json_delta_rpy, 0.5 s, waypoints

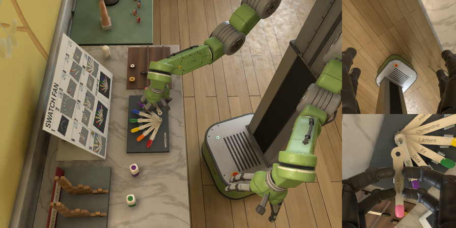R 538 -98 868, 6 -14 -99, 98 17 3, 8, tips 18 -12 130, 18 12 131, -18 12 131, -18 -12 131. L 387 397 1014, 16 -2 -99, 61 -79 11, 126, tips 18 74 147, 18 -74 147, -18 -74 147, -18 74 147. Base. Camera 704 535 1898, -18 -48 -86, -95 32 2

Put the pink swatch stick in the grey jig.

{"right": {"position": {"x": 2.0, "y": 10.0, "z": -13.7}, "rotation": {"roll": -0.7, "pitch": 1.9, "yaw": -3.3}, "grip": 0.00, "thumb": {"thumb_x": 0.0, "thumb_y": 6.4, "thumb_z": -4.2}, "index": {"index_x": 0.0, "index_y": -10.2, "index_z": -6.5}, "middle": {"middle_x": 0.0, "middle_y": -10.8, "middle_z": -6.2}, "ring": {"ring_x": 0.0, "ring_y": 11.7, "ring_z": -6.5}}, "left": {"position": {"x": 0.3, "y": -0.9, "z": 0.1}, "rotation": {"roll": 0.1, "pitch": 0.0, "yaw": 0.0}}, "base": {"forward": 0.1, "left": 0.3, "turn_left": 0.0}}
